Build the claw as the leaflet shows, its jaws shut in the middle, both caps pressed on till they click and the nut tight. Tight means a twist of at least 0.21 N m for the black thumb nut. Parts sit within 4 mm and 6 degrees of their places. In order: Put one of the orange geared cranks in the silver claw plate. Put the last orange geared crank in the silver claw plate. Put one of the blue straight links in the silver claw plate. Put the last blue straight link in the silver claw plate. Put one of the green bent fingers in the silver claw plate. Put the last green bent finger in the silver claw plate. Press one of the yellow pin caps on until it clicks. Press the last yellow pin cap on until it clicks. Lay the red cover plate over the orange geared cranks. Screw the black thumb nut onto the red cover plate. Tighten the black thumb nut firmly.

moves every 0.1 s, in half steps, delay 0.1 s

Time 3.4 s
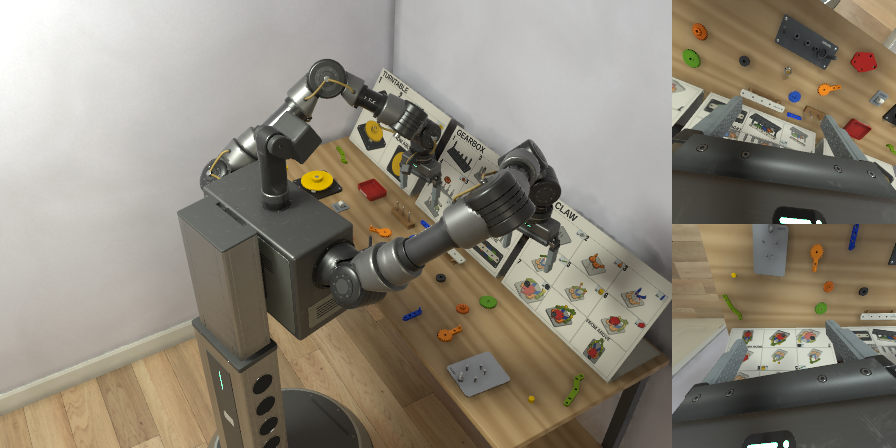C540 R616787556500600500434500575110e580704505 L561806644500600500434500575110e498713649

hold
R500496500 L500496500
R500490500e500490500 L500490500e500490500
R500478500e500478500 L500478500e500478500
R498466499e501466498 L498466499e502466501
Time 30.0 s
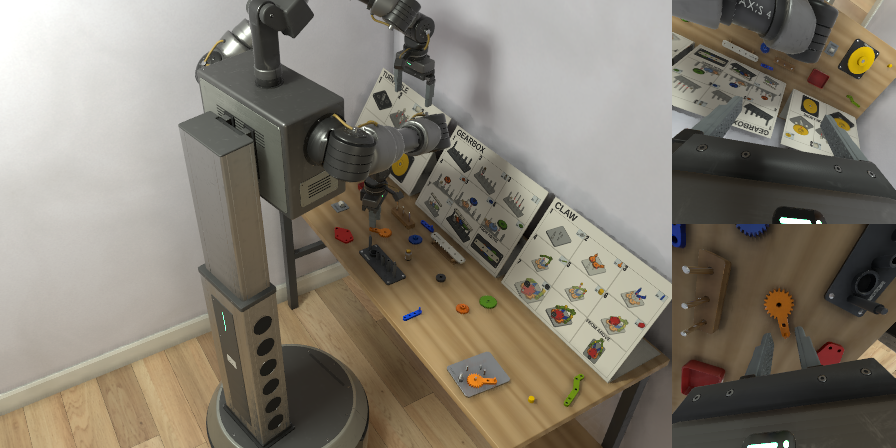C540 R532857677500600500461500408031e565750640 L559753693500600500435500576110e495661698

R506536499500502500500
R503532499
R500524500
hold
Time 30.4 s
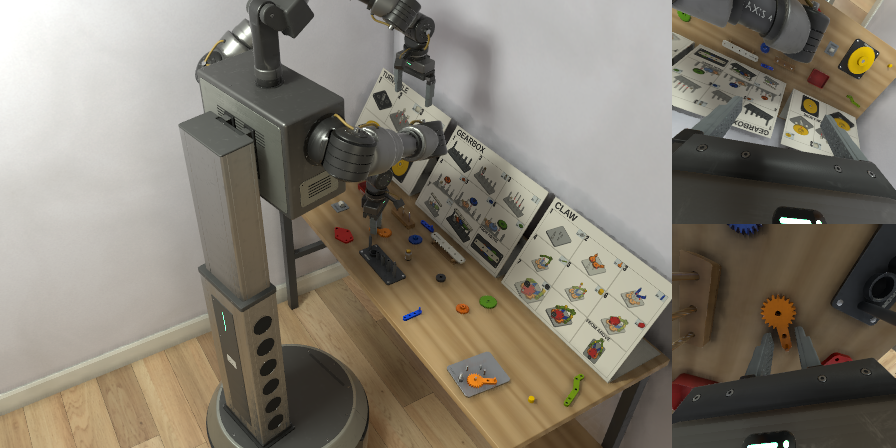C540 R532864676500600500460500409031e563755640 L559753693500600500435500576110e495661698

hold
R501500498
R501500498500500500469
hold
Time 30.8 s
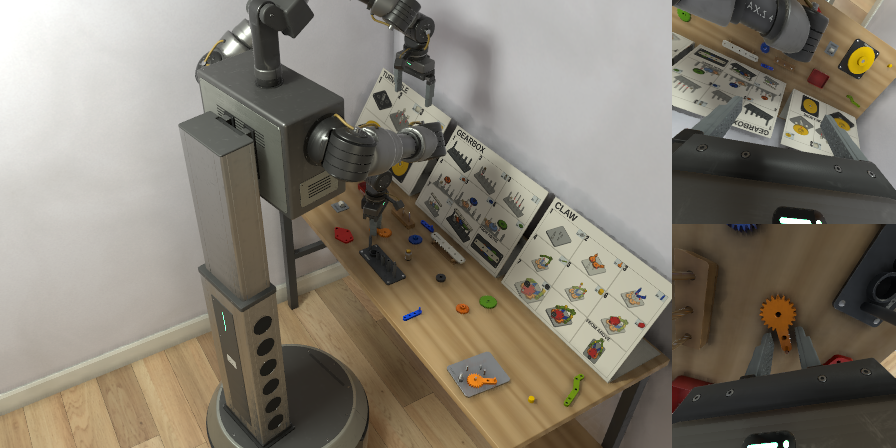C540 R532865676500600500459500409031e562756639 L559753693500600500435500576110e495661698

R500500500
hold
hold
hold
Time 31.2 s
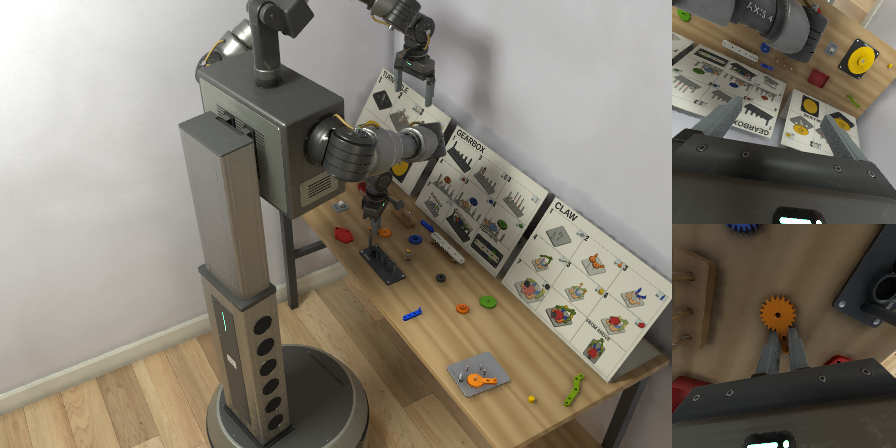C540 R532865676500600500460500409013e562756639 L559753693500600500435500576110e495661698

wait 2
R500492500
R500480500
R500462500
R500446500
R505434489500504500500
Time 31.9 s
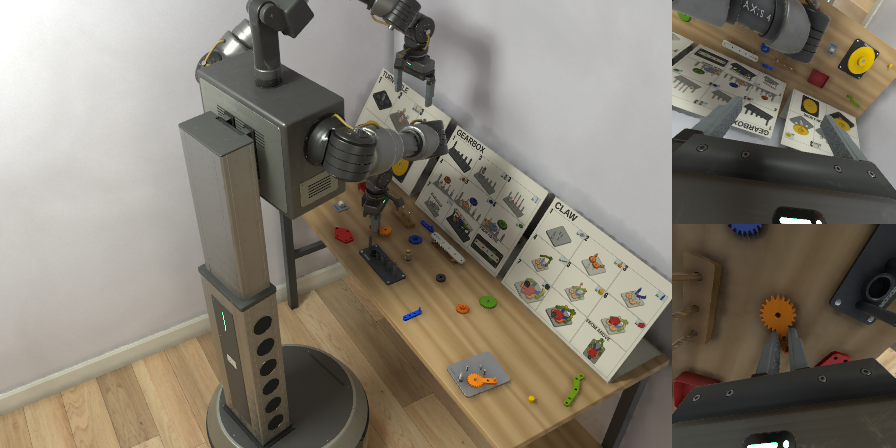C540 R532861676500600500459500409013e564754639 L559753693500600500435500576110e495661698

R511430471500512500500
R523438446499522502500
R533452422499530502500
R545468396497538501500
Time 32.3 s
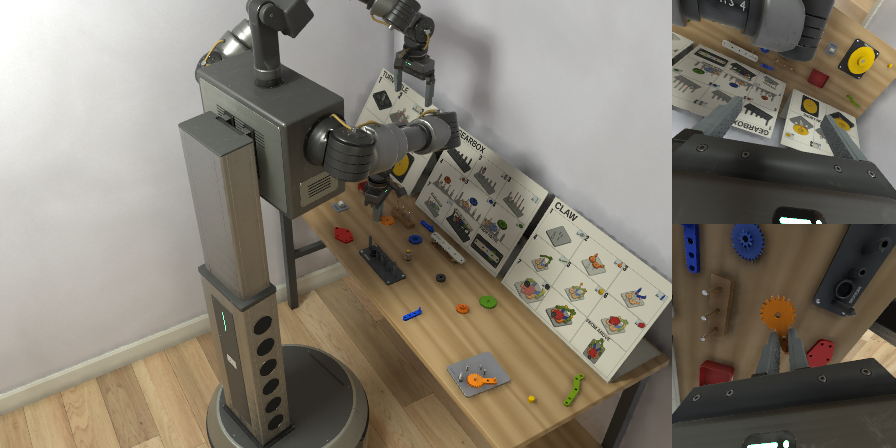C540 R535848671500600501452501412013e573746636 L558753693500600500435500576110e495661698

R550482380498546499500e575492408
R552492374500548500500e573498397
R550498373499548502500e567502388
R553502373499550502500e560504377
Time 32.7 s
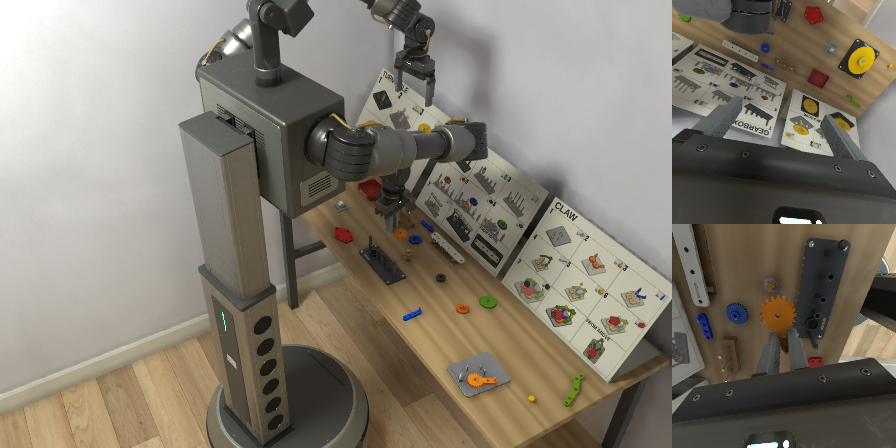C540 R544843648500600501429501430013e588744618 L559753693500600500435500576110e495660698

R553502373500550500500e552500367
R554502371498548499500
R553500373500548500500
R555498374500550500500
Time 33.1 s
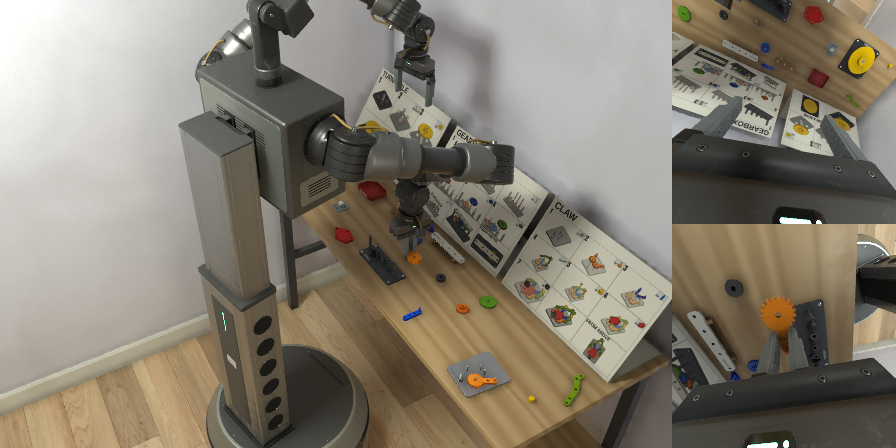C540 R555843623500600500409500458013e599744591 L559753693500600500435500576110e495660698

R554498371500550500500
R553500373499548502500e498472332
R551500371500548500500e482466334
R552498374500548500500
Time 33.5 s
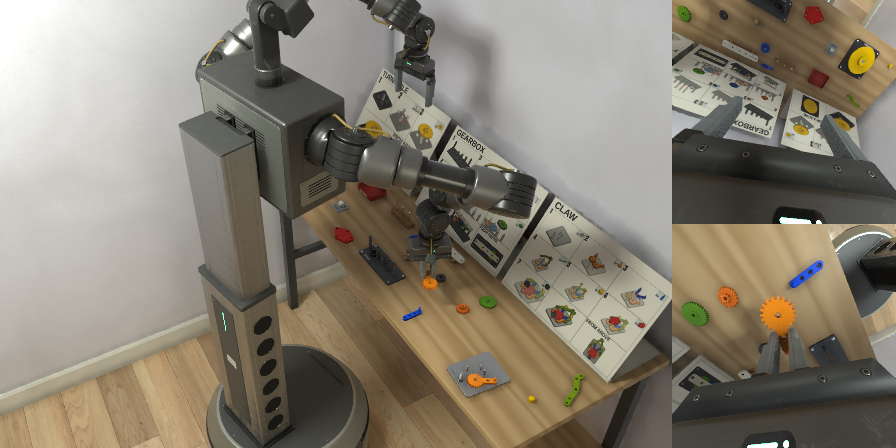C540 R566843596500600500400500492013e602741557 L559753693500600500435500576110e495661698

R552498374500550500500
R550500373500550500500
R549502375500548500500
R549508379500548500500
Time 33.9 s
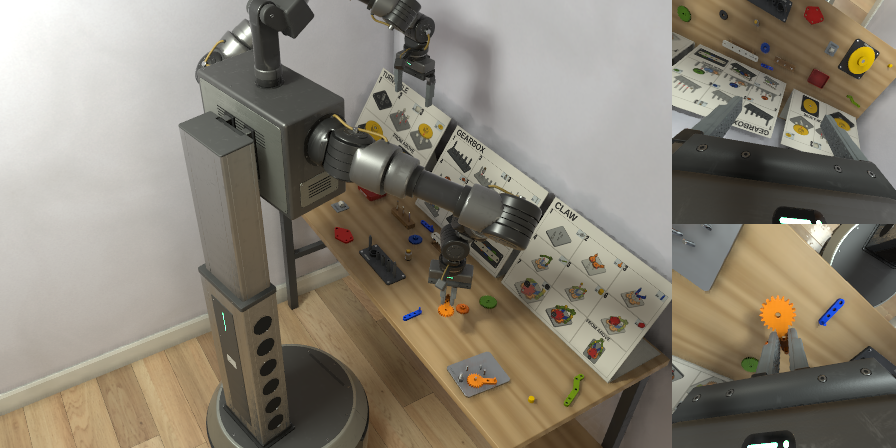C540 R577843571500600500404500527013e593733525 L559753693500600500435500576110e495661698

R548518384498546499500
R541532398498538499500
R534542417500532500500
R523544446501522498500
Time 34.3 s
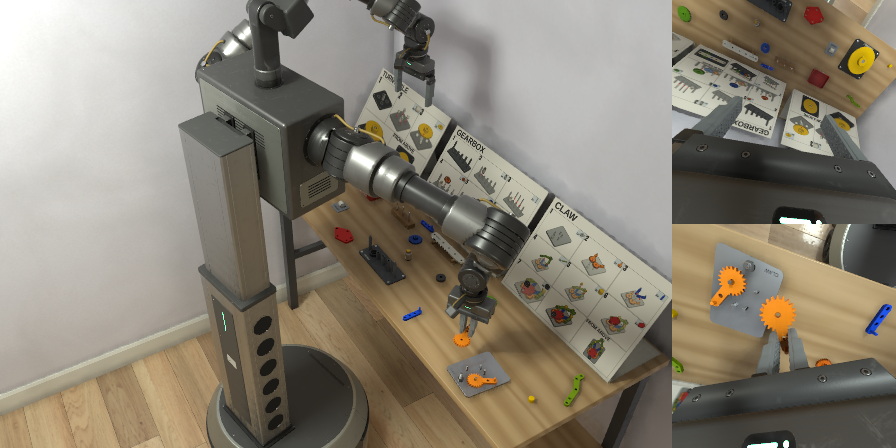C540 R585846549500600500415500553013e582728508 L559753693500600500435500576110e495661698

R514540471499512497500
R506528490
R501516498
hold
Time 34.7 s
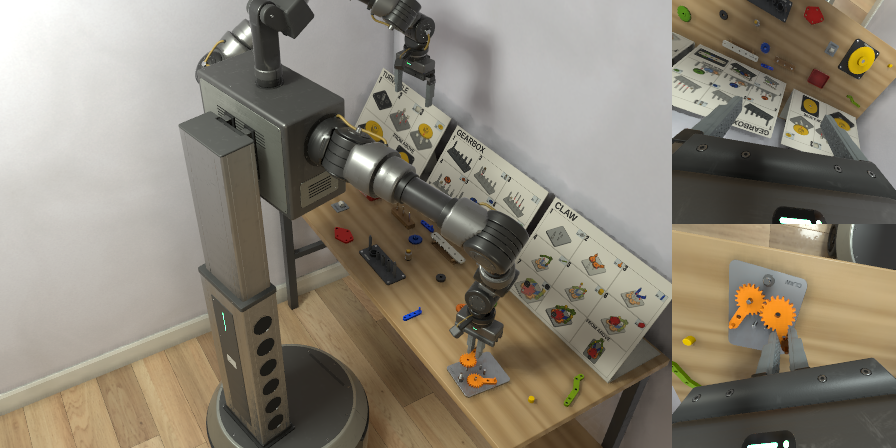C540 R590855539501600500423501564013e582731509 L559753693500600500435500576110e495661698

hold
hold
R500500500
hold
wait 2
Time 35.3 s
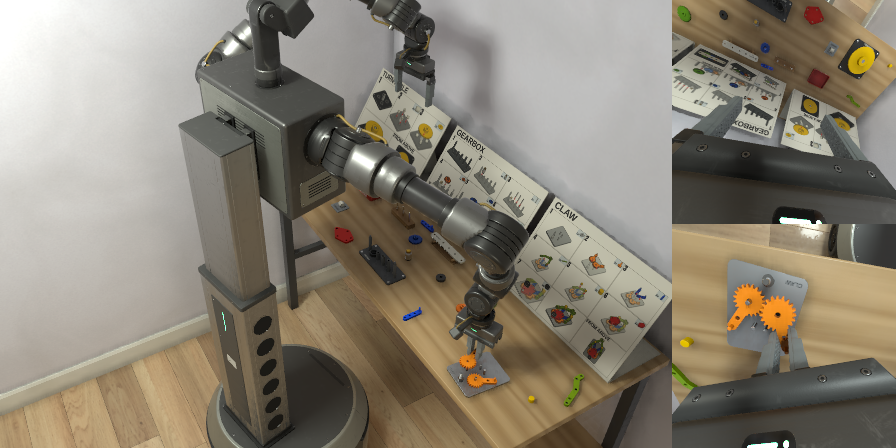C540 R590856539501600500423501564013e582731509 L559753693500600500435500576110e495661698

R501508498
R502516497
R501518498
R500516500
hold
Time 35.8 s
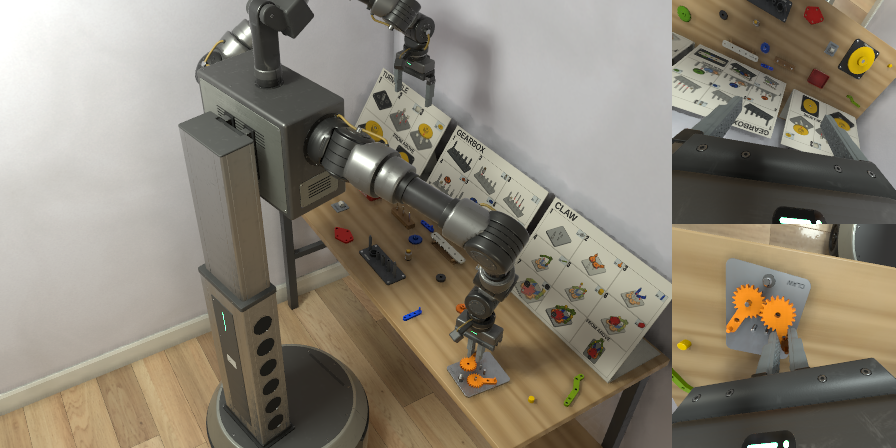C540 R590858539501600500423501564013e583733511 L559753693500600500435500576110e495661698

R500506500
hold
R500502500502500501500
R500498500
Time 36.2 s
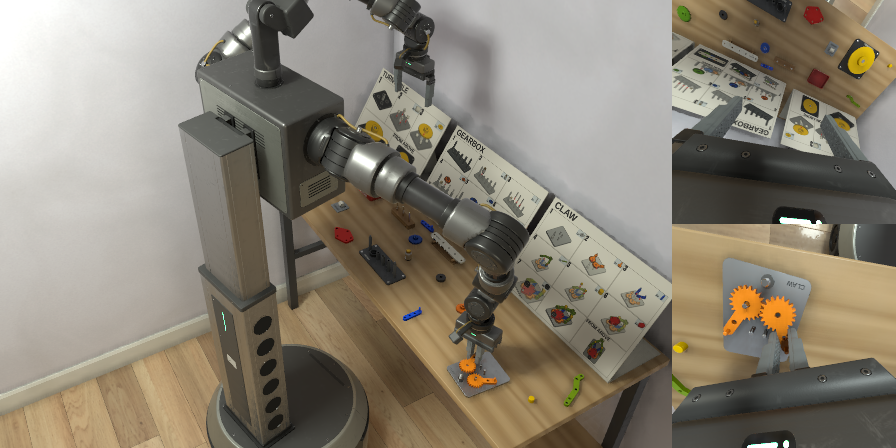C540 R590860539501600500423501564013e584734511 L559753693500600500435500576110e495661698

hold
hold
R500500500
hold
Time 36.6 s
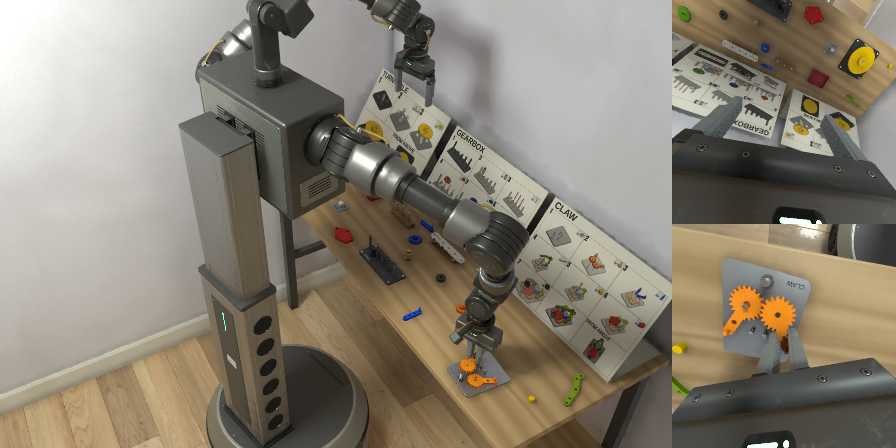C540 R590859539500600500423500564013e584734511 L559753693500600500435500576110e495661698

R500504500
R500506500
R500510500
R500514500
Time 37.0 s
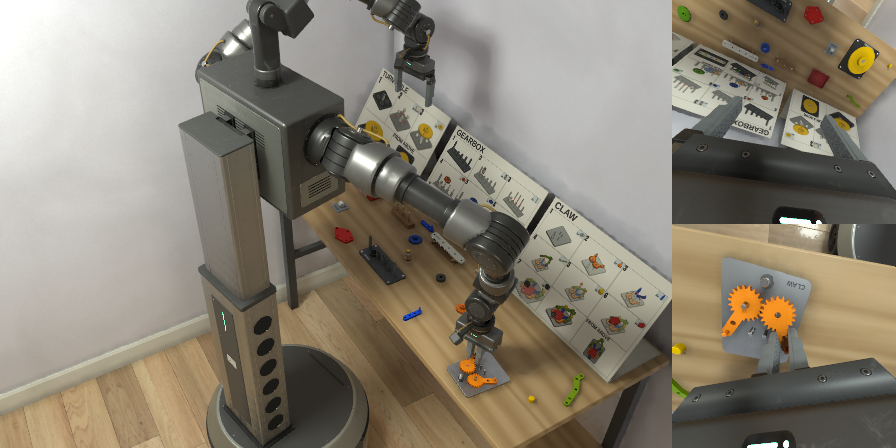C540 R590860539500600500423500564013e584734512 L559753693500600500435500576110e495661698

R500514500
R500510500500500500514
R500506500500500500507
hold
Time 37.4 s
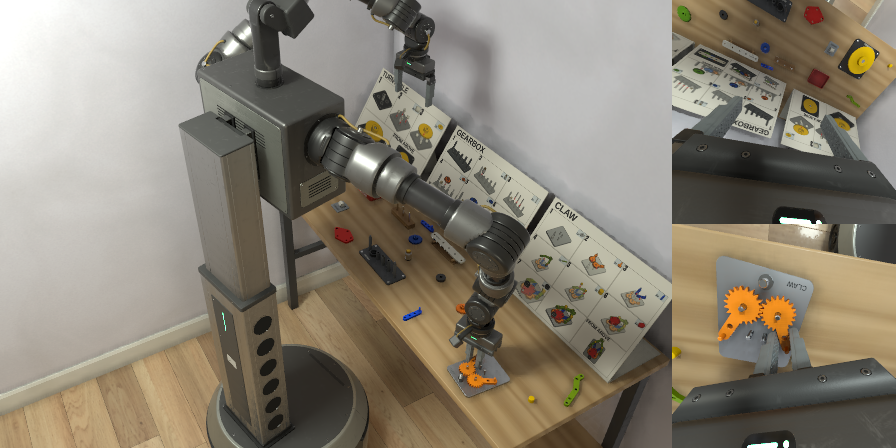C540 R590863539500600500423500564024e585736513 L559753693500600500435500576110e495661698

R501500498
hold
hold
R500490500
R500480500
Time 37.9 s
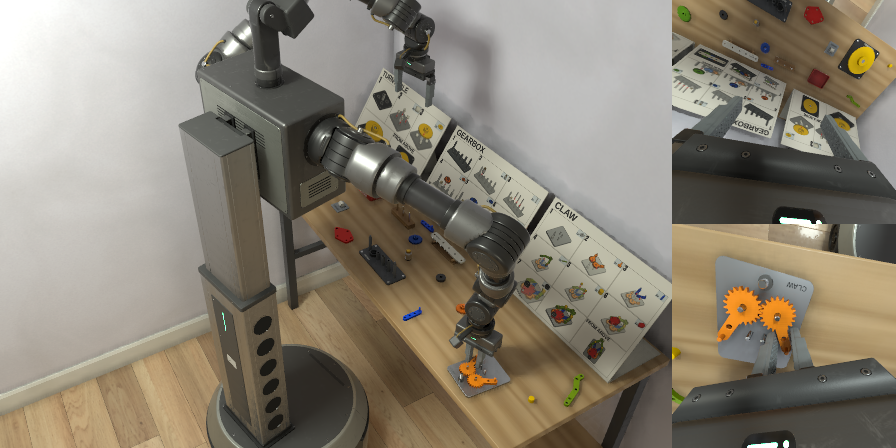C540 R590863539500600500423500564020e585736513 L559753693500600500435500576110e495661698

R500464500
R498450503500498500504
R496438517500484500500
R498434537500468500500
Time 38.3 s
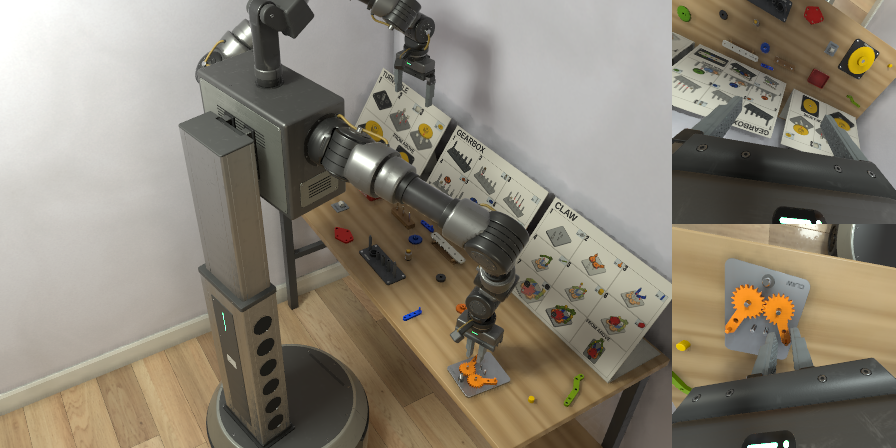C540 R590856539500600500423500564020e583732509 L559753693500600500435500576110e495661698

R495442563500444500500
R493456586500424500500
R491474606500408500500e545512560
R490486612498400499500
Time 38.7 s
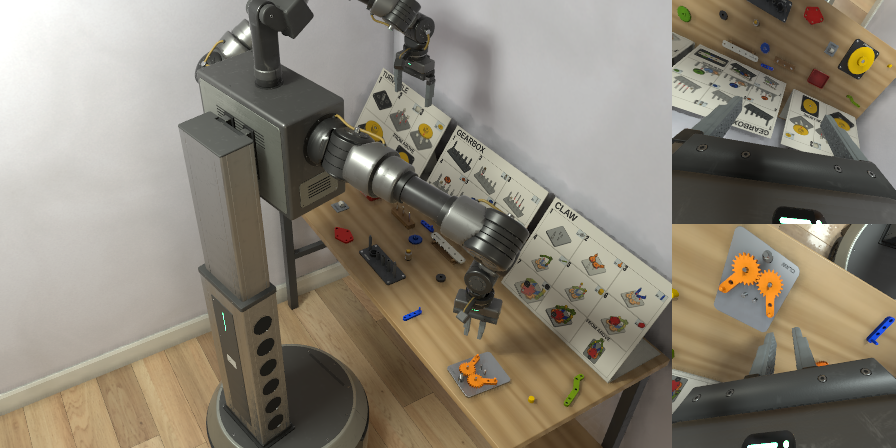C540 R589845550500600501406500533024e583729509 L558753693500600500435500576110e495661698

R489494614498396499505
R487498613499396502504
R488498616500394500500
R488500616500394500505e544518616
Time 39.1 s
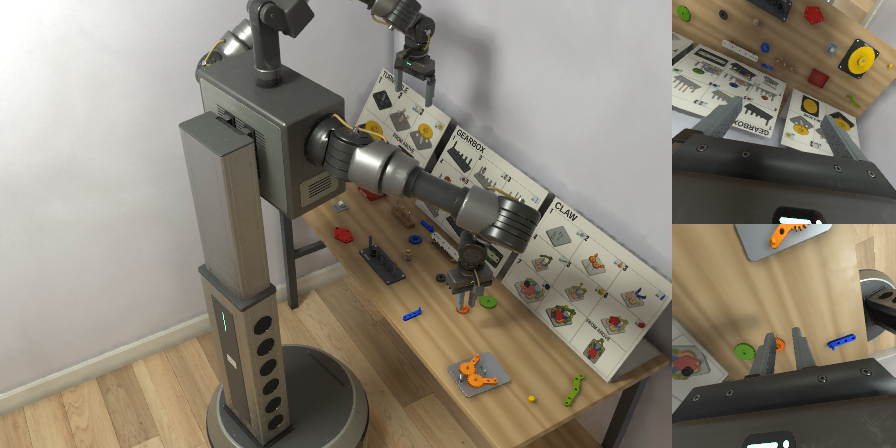C540 R587843573500600500407500462025e594733526 L559753693500600500435500576110e495661698

R486500615500394500500e538512622
R488500616500396500500e532508625
R488500616500396500500
R488498616500396500500
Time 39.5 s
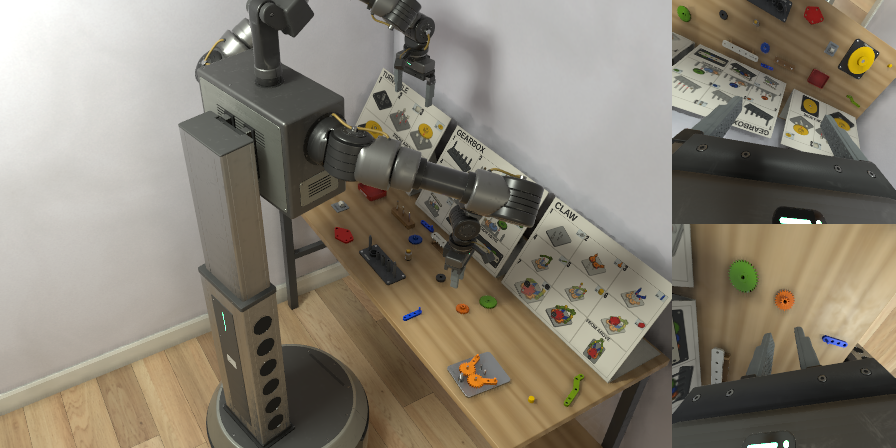C540 R584843597500600500458500409030e602736550 L559753693500600500435500576110e495660698

R488498616500396500500
R487498613500396500504e500496623
R489500614500394500500e492492623
R490500612500396500500e484490618
